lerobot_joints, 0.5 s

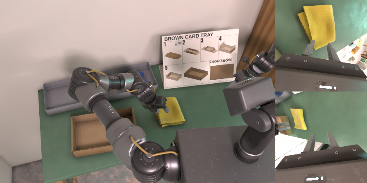R joints 87 42 -93 96 -61 16 -50, 542 -189 161, -2 51 -86, 28 -82 -49, 41. L joints 94 38 -120 111 -36 -2 -39, 489 155 88, 8 -45 -89, -32 -86 41, 43. Torso joints 813. Base. Camera -242 295 1203, 61 -2 -79, -6 -100 -2
{"right_j1.pos": 87.0, "right_j2.pos": 42.2, "right_j3.pos": -92.6, "right_j4.pos": 96.3, "right_j5.pos": -61.4, "right_j6.pos": 15.9, "right_j7.pos": -49.8, "right_grip.pos": 37, "left_j1.pos": 93.6, "left_j2.pos": 38.3, "left_j3.pos": -120.4, "left_j4.pos": 111.5, "left_j5.pos": -35.6, "left_j6.pos": -2.2, "left_j7.pos": -39.1, "left_grip.pos": 39, "t1.pos": 812.7, "forward.pos": 0.0, "left.pos": 0.0, "turn_left.pos": 0.0}

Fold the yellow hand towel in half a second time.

{"right_j1.pos": 87.1, "right_j2.pos": 42.3, "right_j3.pos": -92.6, "right_j4.pos": 96.3, "right_j5.pos": -61.4, "right_j6.pos": 16.0, "right_j7.pos": -49.7, "right_grip.pos": 37, "left_j1.pos": 97.1, "left_j2.pos": 31.0, "left_j3.pos": -124.1, "left_j4.pos": 104.4, "left_j5.pos": -39.1, "left_j6.pos": 2.2, "left_j7.pos": -54.1, "left_grip.pos": 36, "t1.pos": 811.5, "forward.pos": 0.0, "left.pos": 0.0, "turn_left.pos": 0.0}
